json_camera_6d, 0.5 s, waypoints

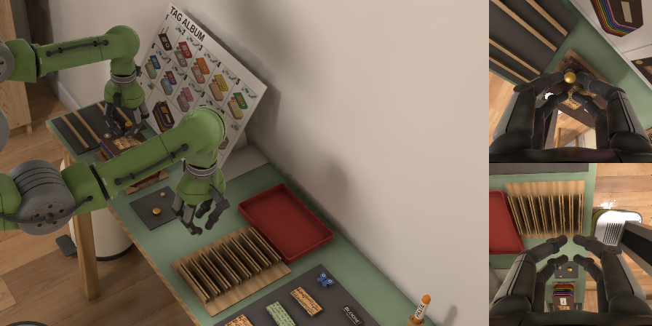R -93 119 1419, -8 71 70, -81 37 -46, 7, tips 19 -12 146, 18 12 147, -18 12 147, -18 -12 147. L -296 -88 1730, -8 72 69, 96 25 -15, 17, tips 18 15 147, 18 -18 146, -18 -10 147, -18 10 147. Base. Camera 1239, 8 -71 -70
{"right": {"position": [-0.093, 0.119, 1.419], "rotation": [0.587, 0.598, -0.547, -0.806, 0.368, -0.463], "gripper": 0.007, "thumb": [0.019, -0.012, 0.146], "index": [0.018, 0.012, 0.147], "middle": [-0.018, 0.012, 0.147], "ring": [-0.018, -0.012, 0.147]}, "left": {"position": [-0.296, -0.088, 1.730], "rotation": [0.279, -0.652, 0.705, 0.957, 0.246, -0.151], "gripper": 0.017, "thumb": [0.018, 0.015, 0.147], "index": [0.018, -0.018, 0.146], "middle": [-0.018, -0.010, 0.147], "ring": [-0.018, 0.010, 0.147]}, "base": [0.000, 0.000, 0.000]}

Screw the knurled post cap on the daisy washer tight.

{"right": {"position": [-0.094, 0.119, 1.419], "rotation": [0.587, 0.598, -0.547, -0.806, 0.367, -0.463], "gripper": 0.007, "thumb": [0.019, -0.012, 0.146], "index": [0.018, 0.011, 0.147], "middle": [-0.018, 0.012, 0.147], "ring": [-0.018, -0.012, 0.147]}, "left": {"position": [-0.296, -0.089, 1.730], "rotation": [0.296, -0.647, 0.703, 0.952, 0.258, -0.164], "gripper": 0.000, "thumb": [0.019, 0.001, 0.141], "index": [0.018, 0.003, 0.139], "middle": [-0.018, 0.011, 0.137], "ring": [-0.018, -0.011, 0.137]}, "base": [0.000, 0.000, 0.000]}
